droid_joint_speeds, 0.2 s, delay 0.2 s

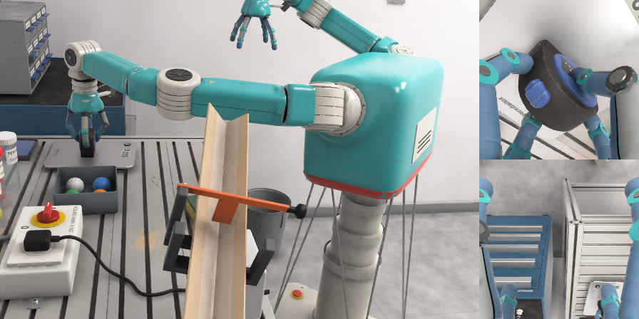R joints 116 25 -53 73 106 -115 -10, 419 2 287, 0 0 -100, 0 100 0, 126, tips 0 -73 123, 72 0 123, 0 72 123, -72 0 123. L joints 82 56 -58 43 -97 97 -132, 608 468 61, 0 0 -100, -71 -71 0, 26, tips 0 21 122, 37 0 123, 0 -19 123, -38 0 123. Torso joints 306. Camera -335 1240 558, 48 -78 -41, -83 -55 8

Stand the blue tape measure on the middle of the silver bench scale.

[0.00, 0.00, 0.00, 0.01, 0.00, 0.00, 0.00, 0.00, 0.000, 0.000, 0.000, 0.000, 0.000, 0.000, 0.000, 0.000, 0.000, 0.000, 0.000, 0.000, 0.00, 0.01, 0.00, 0.01, 0.00, 0.00, 0.01, 0.72, 0.000, 0.017, 0.001, 0.015, 0.000, 0.001, 0.000, -0.017, 0.002, -0.017, 0.000, 0.001, 0.000]
